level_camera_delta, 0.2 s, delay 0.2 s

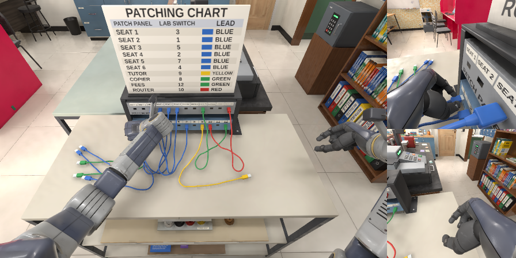R 374 430 342, -46 85 27, 52 1 85, 15, tips 15 25 124, 15 68 126, 6 43 74, -10 40 66, -22 39 60. L -239 596 554, -7 81 58, 100 4 7, 2, tips 18 -35 124, 19 -58 127, 7 -46 62, -11 -44 55, -22 -42 50. Base. Head 0 47. Camera 1494, 0 73 68, 100 0 0

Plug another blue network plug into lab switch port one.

R500500500500500500501t500500500i500500500m500500500r500500500l500500500 L501500503501498500498t504468485i504533482r500500500l501500500 B500500500 E499500
